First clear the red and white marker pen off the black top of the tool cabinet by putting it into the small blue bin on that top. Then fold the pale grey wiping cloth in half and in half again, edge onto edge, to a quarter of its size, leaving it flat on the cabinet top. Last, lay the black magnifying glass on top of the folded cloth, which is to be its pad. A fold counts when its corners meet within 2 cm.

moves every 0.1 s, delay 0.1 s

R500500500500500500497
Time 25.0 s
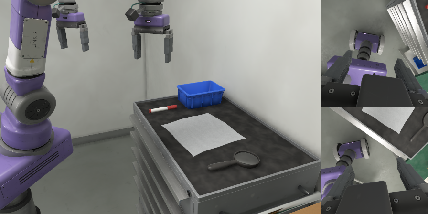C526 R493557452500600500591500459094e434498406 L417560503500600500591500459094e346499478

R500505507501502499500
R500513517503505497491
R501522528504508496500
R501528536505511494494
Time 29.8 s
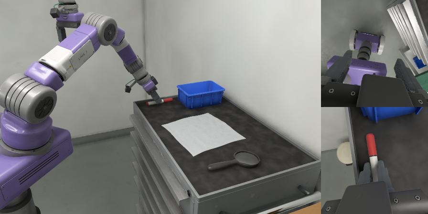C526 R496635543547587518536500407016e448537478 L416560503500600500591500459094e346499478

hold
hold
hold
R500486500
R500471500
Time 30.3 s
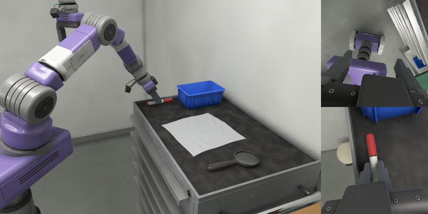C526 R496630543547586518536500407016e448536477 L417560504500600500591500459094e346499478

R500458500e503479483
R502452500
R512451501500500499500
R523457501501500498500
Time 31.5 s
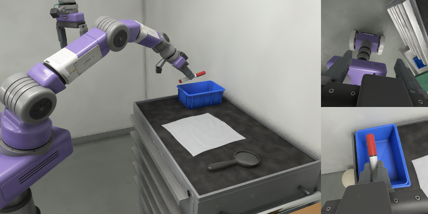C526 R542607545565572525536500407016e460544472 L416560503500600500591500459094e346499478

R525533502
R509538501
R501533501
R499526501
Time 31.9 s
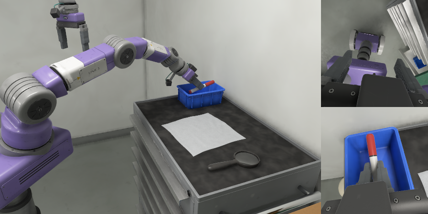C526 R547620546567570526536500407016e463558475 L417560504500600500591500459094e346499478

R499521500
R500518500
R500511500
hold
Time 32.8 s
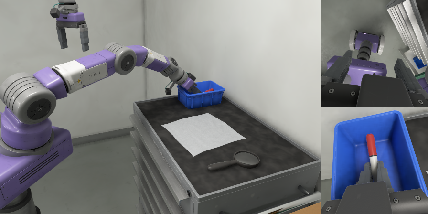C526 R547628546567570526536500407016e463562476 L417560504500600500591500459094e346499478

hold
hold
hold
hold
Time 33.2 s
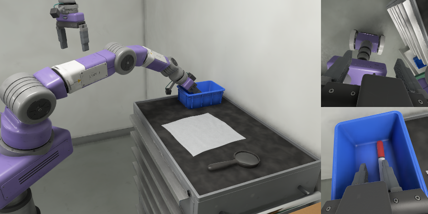C526 R547628546567570526536500407034e463562476 L417560504500600500591500459094e346499478

hold
hold
hold
hold
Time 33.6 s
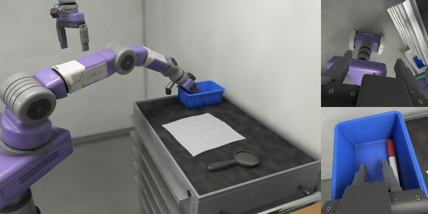C526 R547628546567570526536500407034e463562476 L416560503500600500591500459094e346499478

hold
hold
R498486499 L510506498501502498496
R496470498 L520513495503505497489
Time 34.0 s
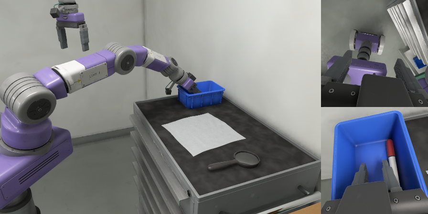C526 R546627546567570526536500407034e463560476 L417561504501600500591500459094e347499478

R494458496e498464488 L529519493505507496500
R492456490 L535522492506508494488
R491465475499499503500 L539523491506509493500
R491479460498498506500 L539524491506509493493
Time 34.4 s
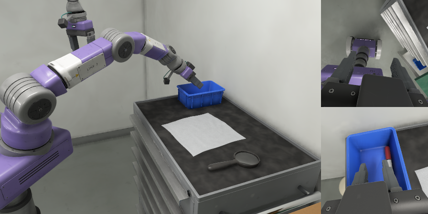C526 R543609543567570526536500407034e462542469 L430569501508599507586497449077e355501477

R493491450497498507500 L540524490506509493500
R493499447497499507500 L540524490507509493493
R493502446497499507500 L540524491507509493500
R493502446497498507497 L540524491506509493493
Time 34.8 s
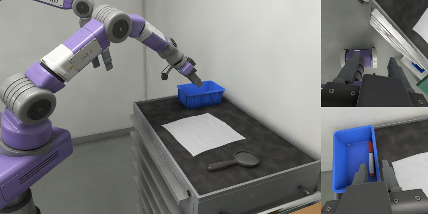C526 R540606521559577525539500408034e462526453 L448580496519597515578495437063e366506475

R493502446497498508500 L540524491506509493500
R493503446497498508500 L540523490506509493494
R493506446497498507500 L540523491506509493500
R493508447497498507500 L540523491507509492493
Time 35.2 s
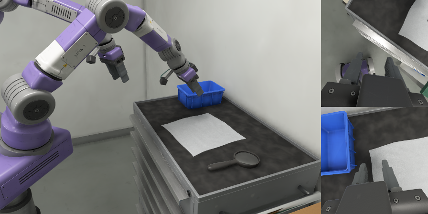C526 R537606497550583523542501409032e463518437 L465591492530593520568494427050e378513473

R493511448498499507500 L540524491507509492500
R493513448498499506500 L539524491506509493492
R493516449498498505500 L539524491506510493500
R492518450498499506500 L539525492507510493496
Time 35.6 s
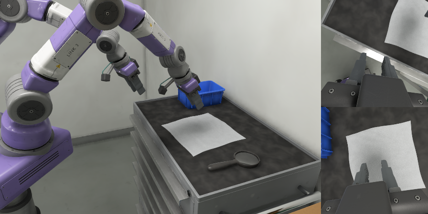C526 R534611475542588522544501410031e462514423 L482601488542588523556495417035e390523469

R493520450498499506500 L537528494506508494500
R493520451498499505500 L534530496504506495500
R493519453498499505500 L527532501
R493517457498498505500 L520532504
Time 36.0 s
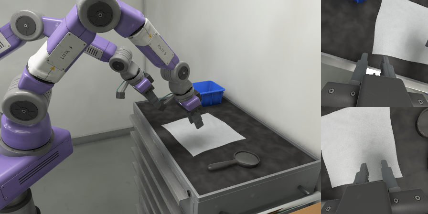C526 R531620453534592520545502411031e463515413 L498614486551582525546498411031e400538467

R495513466498499504500 L514526505
R496509477499499503500 L509518504
R498505489 L504509503500500499500
L501503501
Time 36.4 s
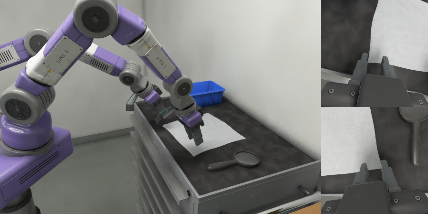C526 R529625439529594518546503412031e464517407 L503624488552582525546497411031e404548467

R500500500
hold
R501502500 L501502500
R503511501 L504511501
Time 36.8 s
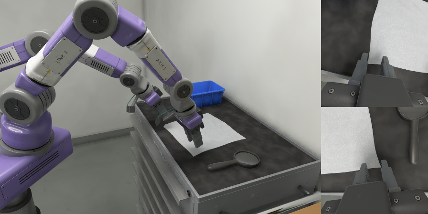C526 R529626439529594518547503412031e464517407 L503625488552582525546497411031e404548467

R505521502e513514501 L506521503
R504524502e514515502 L505524503
R502520501e511511503 L502520501
R500510500e506506502 L500511500
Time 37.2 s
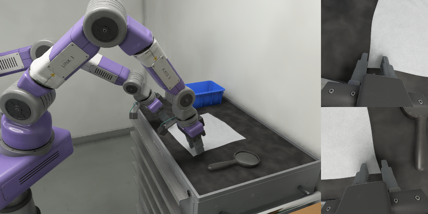C526 R530635440529594518547503412031e469522408 L505634488552582525546497411031e406556468

Re501502501
hold
hold
hold
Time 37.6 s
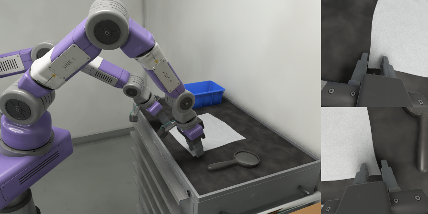C526 R530635440529594518547503412031e470523408 L505635489552582525546497411031e406556468

R500501500 L500501499
R500502500
R500503500 L500502500
R500503500500501500494 L500502500500500500494
R499503501 L501502499
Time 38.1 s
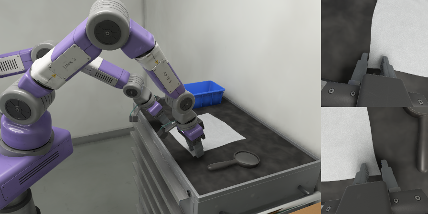C526 R530636440529594518546503411031e470523409 L505635488552582525546497411031e406557467

R499503503500500500486 L501502498500500500486
R499503503 L501503497
R499503502499500500489 L501503498500500501494
R499504502 L502503497
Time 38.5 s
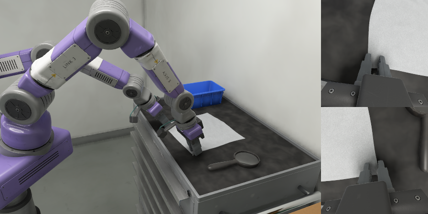C526 R530636441529594519546503411012e470523410 L506635487553582524546497411012e407557467

R499504502499500500494 L502504498501500501494
R498504503500500500494 L502504496501500500494
R498504503 L502504497
hold
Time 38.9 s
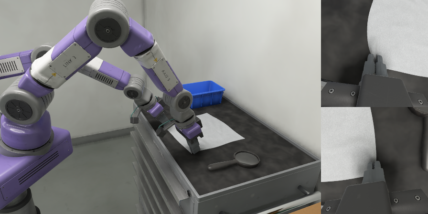C526 R529636443530594518546503411003e470522411 L507635486553581525546497411006e407558465

hold
L500504499
hold
R498502501 L499502499
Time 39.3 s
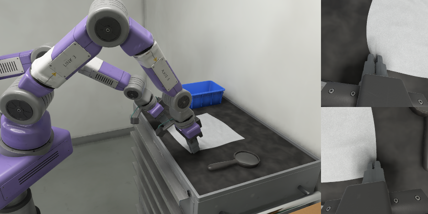C526 R529636443530594518546502411003e470522411 L507635486553581525546498411006e407558465

R491492500499501501500 L494492499500502501500
R483479498499503501500 L489479499500504501500
R476465496499505499500 L483464500501505501500
R471458495499506499500 L479458499501506501500
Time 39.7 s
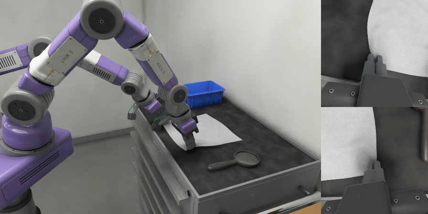C526 R521625442531594515541501409003e462514412 L501624485553582523541499409006e404547467

R473455495499505500500 L480454499501506501500
R477454495499505500500 L483454499501504501500
R483451497 L487451498
R488449497 L489448497500501500500
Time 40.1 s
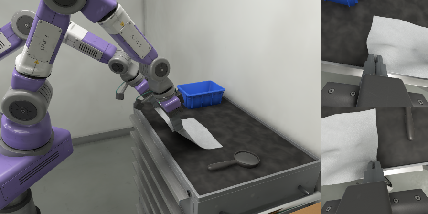C526 R512607440533594512536500407003e442501409 L495606485554582521536500407007e394529469

R491448497 L491447497
R492447498 L492448497
R493447497 L493448498
R494452498 L494453498
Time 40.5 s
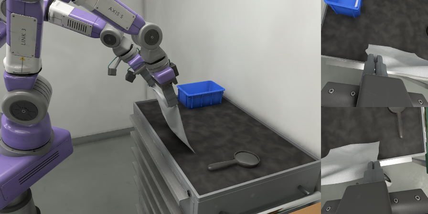C526 R508581438532594513536500407003e427496406 L490580483554582521536500407007e386519469

R504474502 L504474502
R516499506 L516499505
R524520509 L524520509
R526529509 L525529510500500499500
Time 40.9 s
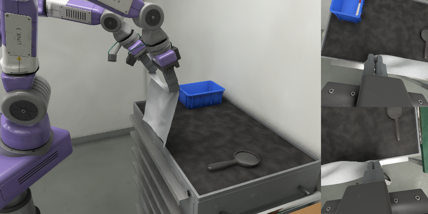C526 R515582441532594512536500407003e430497407 L497581486553582520536500407007e390524470

R524530509 L523531509501500497500
R522529508 L522529508502500496500
R523530508 L523529508502501495500
R524530509 L524530509502502493500
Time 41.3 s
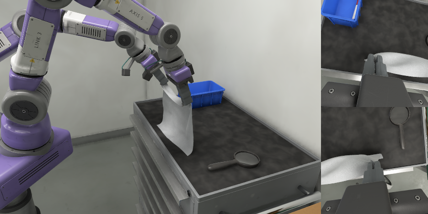C526 R524593444532594512536500407003e445502410 L506592489558579522535500406007e398536470

R525529510 L524529510503503490500
R524528510 L524527509504504487500
R524528509 L524526509504504486500
R525528509 L525527509504504486500
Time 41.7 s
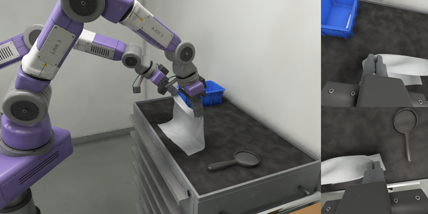C526 R535606448532594512536500407003e458511415 L516605493571567522530499405007e403547471

R526528510 L525527509504504486500
R523527509e525524507 L522526508504504488500
R509519503 L509519503502501496500
R494510497 L495511498499498505500
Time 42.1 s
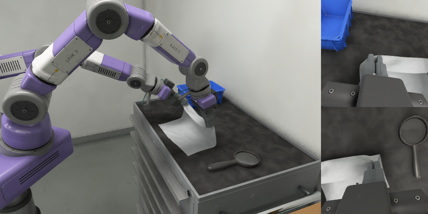C526 R543617452532594512536500407003e468520418 L525616496581555522526500403007e406561471

R483504493 L485504493496495512500
R478504492 L479505492495494515500
R475510491 L477511491496495514500
R475516491 L475518491496496513500
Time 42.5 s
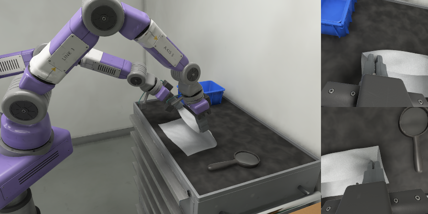C526 R533621448532594512536500407003e464516417 L515620492565572524534500406007e406557470

R478517491 L478518493496497510500
R483515494 L484516494497499507500
R491509497 L491510497499500504500
hold
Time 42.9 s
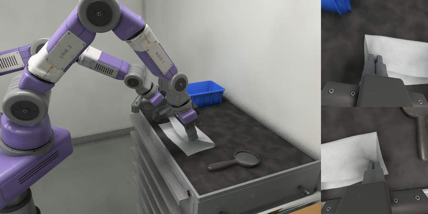C526 R527626446532594513536500407003e463515417 L509626490558579522536500407007e405554470

R500500500
hold
R500500500
R500501500 L499501499500499501500
R499506498500498500500 L495506496499497502500
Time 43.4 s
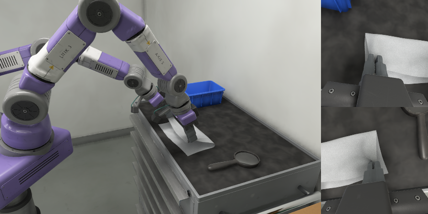C526 R527627446532594513536500407003e463515417 L509626490557579522536500407007e405554470

R497510496500495500500 L491511494498495503500
R496512495500495500500 L489512494499496503500
R494513495500497500500 L489513494499497503500
R492512496 L491512495
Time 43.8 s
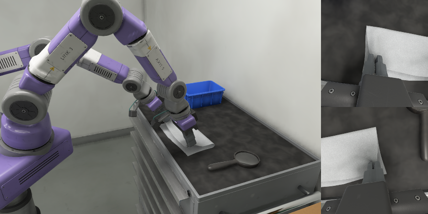C526 R525632443531594514542500409003e465517416 L504632487552582524542500409007e406553467

R493510497 L492510496
R496506498 L495505498
hold
hold
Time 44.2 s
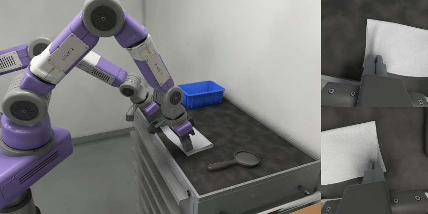C526 R523634443531594515542500409003e466518417 L503634487552582524542500409007e405552466

R501500497500500500527 L499500503500500500524
R502500494 L498500505
R503500493 L497500507
R504500493 L496501507
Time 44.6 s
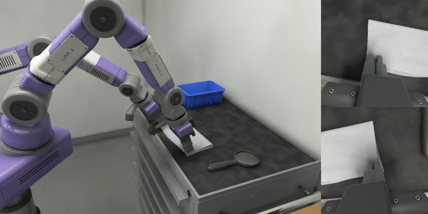C526 R524634441531594515542500409015e466518415 L502633488552582524542500409017e405551467

R502500496 L498501505
hold
hold
L500500499
hold
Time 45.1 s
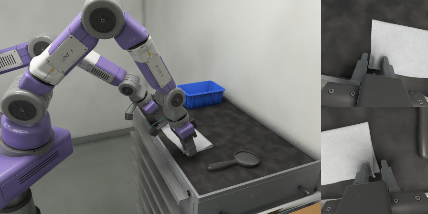C526 R525634440531594515542500409030e466518414 L501634490552582524542500409031e405551468

hold
hold
R498488499 L498489499
R496475501 L495477500
R492471511499500501500 L490469505
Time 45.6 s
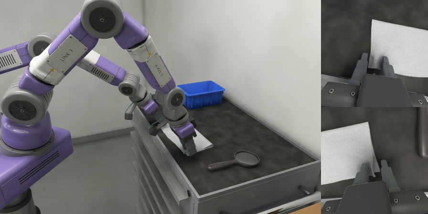C526 R524631440531594514542500409030e463515413 L501631489552582524542500409031e403546468

R488475525497500503500 L484469513e485471514
R488483538497500503500 L479475523
R489490544497500503500 L476482530
R489494545496500504500 L475485532
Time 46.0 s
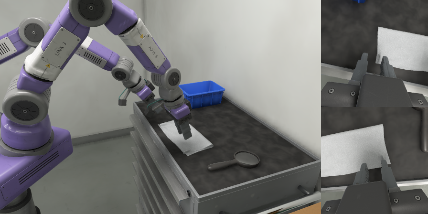C526 R519622452528595511542499409030e459511419 L493619497552582524542500409031e396534474

R488495545496500504500 L474484532
R487496546496500504500e506507521 L474484532
R486497545496500504500 L474485532
R486501542 L477486530
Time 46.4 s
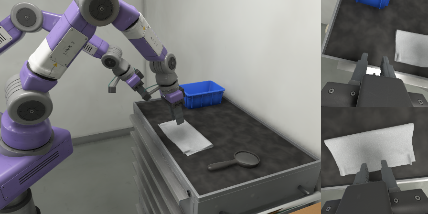C526 R514619472522597505542495409030e461514429 L482611511552582524542500409031e386525484

R485504539 L480488526
R488505530 L484491520
R492505520 L489493514
R496503509 L495497506
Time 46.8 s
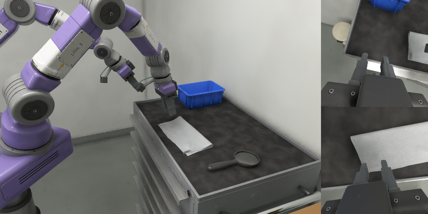C526 R508621487521598504542495409030e462517438 L473607521552582524542500409031e379522490

R499501503 L499499501
R500500500
hold
R500501501
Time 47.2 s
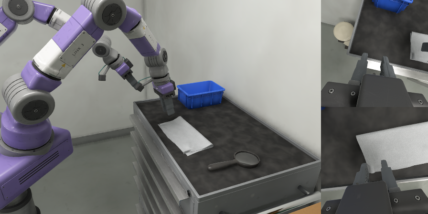C526 R507621488521598504542495409030e462517438 L473606522552582524542500409031e379522490

R501510505
R502520510
R502525511
R502524509
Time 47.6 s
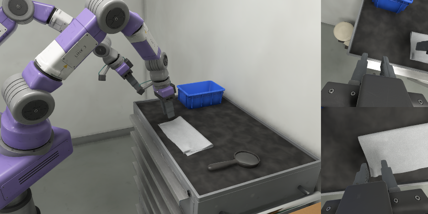C526 R508630492521598504542495409030e464522443 L473606522552582524542500409031e379522490

R501520505
R500516502
R500509501
hold
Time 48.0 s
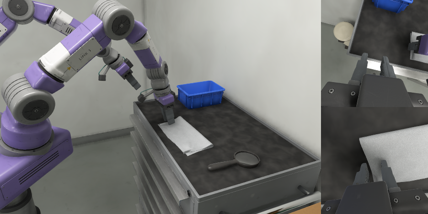C526 R508636493521598504542495409030e466526447 L473606522552582524542500409031e379522490

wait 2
R500501499
R500503499
R500504500
R500504500
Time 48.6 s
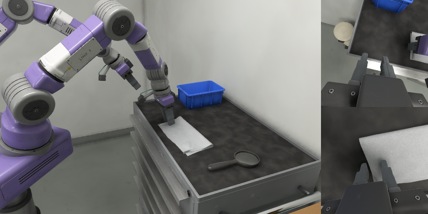C526 R508636493521598504542495409030e466526447 L473606522552582524542500409031e379522490

R501505500500500500496
R501505499
R501505498500500500492
R502505496
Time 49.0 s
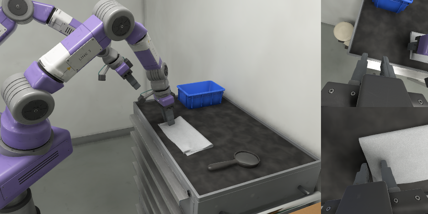C526 R508636493521598505542495409022e466526447 L472606522552582524542500409031e379522490

R503505495499500500490
R504505492499500500490
R503505494500500501494
R502505494500500501494
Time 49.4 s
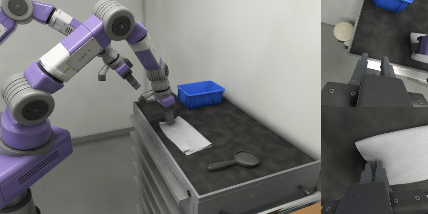C526 R509636491522598504542494409006e467526445 L472606522552582524542500409031e379522490

R501505497
hold
hold
R502492495501500501490
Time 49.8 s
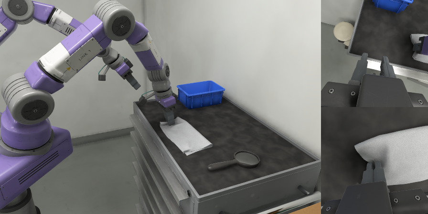C526 R509636491521598505542495410005e467526445 L472606522552582524542500409031e379522490

R503479493503500501500
R503474494503500501500
R501477495502500501500
R501487498502500501500
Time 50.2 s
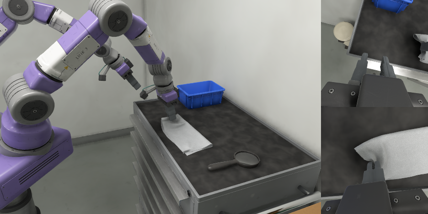C526 R511626488520598509542500409003e465520438 L473606522552582524542500409031e379522490

hold
hold
hold
hold
